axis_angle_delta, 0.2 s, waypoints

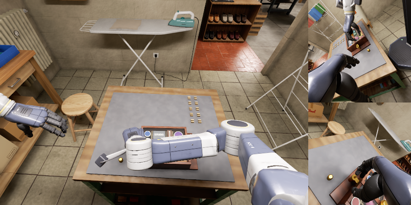R 391 59 130, 5 0 -100, 97 24 5, 31, tips 15 24 124, 24 69 125, 6 70 125, -10 40 66, -22 39 60. L 430 365 211, 0 0 -100, 3 100 0, 96, tips 15 12 123, 21 -106 124, 4 -106 125, -13 -107 122, -28 -104 102. Base. Camera 113 -5 698, 67 -6 -74, -9 -100 0

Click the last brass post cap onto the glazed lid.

right position: -0.3 4.5 -1.0; rotation: 0.23 0.04 0.97 1.8; gripper: 3.1; thumb: 0.0 0.0 0.0; index: 0.0 -0.1 0.0; middle: 0.0 0.0 0.0; ring: 0.0 0.0 -0.1; little: 0.0 0.0 0.0
left position: 0.0 0.0 0.0
